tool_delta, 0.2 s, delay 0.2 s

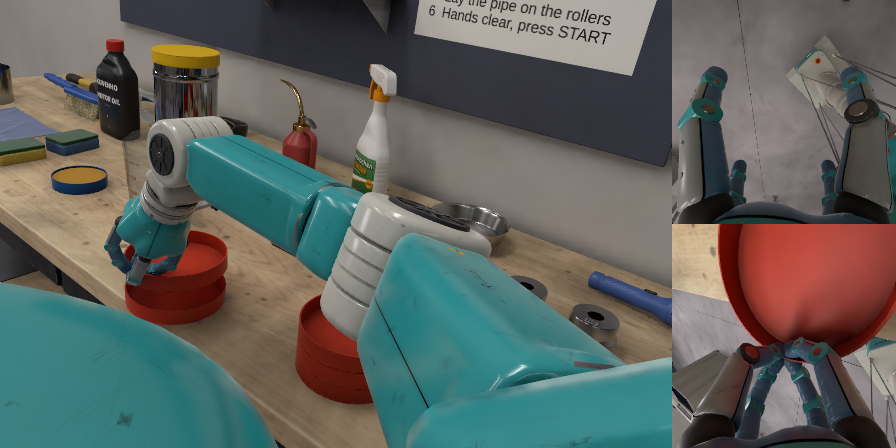R -212 374 611, -40 86 30, 5 35 -93, 1, tips 0 -6 122, 8 0 122, 0 8 122, -8 0 121. L -327 195 334, 0 100 0, 100 0 9, 126, tips 0 73 123, 73 0 123, 0 -73 123, -73 0 123. Camera 1348, 5 42 90, 99 -11 0

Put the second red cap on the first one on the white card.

R508509521501494502499t501517488i476500482m502475480r523500484 L500500500
